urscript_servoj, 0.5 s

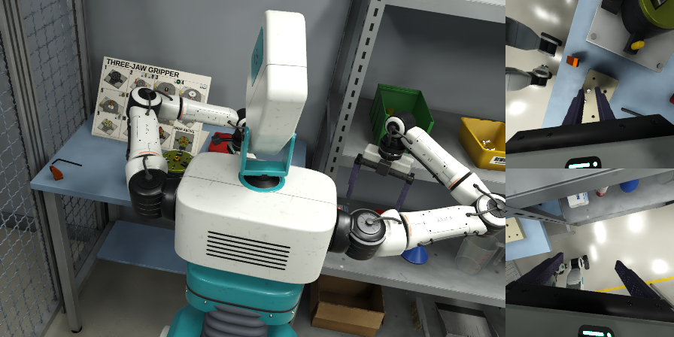R joints 107 72 -83 121 -73 107 -109, 349 -320 182, 0 0 -100, -34 -94 0, 128. L joints 103 26 -106 97 -80 78 10, 456 91 49, 0 0 -100, 85 52 0, 26. Torso joints 346. Base. Camera -704 -26 969, 81 5 -58, 15 -98 12
servoj([1.8717, 1.2617, -1.4472, 2.1075, -1.2699, 1.8746, -1.9005]) # right
rq_move(0) # right
servoj([1.7896, 0.4464, -1.8578, 1.6969, -1.3929, 1.3615, 0.1775]) # left
rq_move(203) # left
set_torso([0.346])
set_base([0.000, 0.000, 0.0000])

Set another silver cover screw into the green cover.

servoj([1.7670, 0.4410, -1.8700, 1.6993, -1.4158, 1.3396, 0.1867]) # left
set_base([0.000, 0.000, -0.0002])
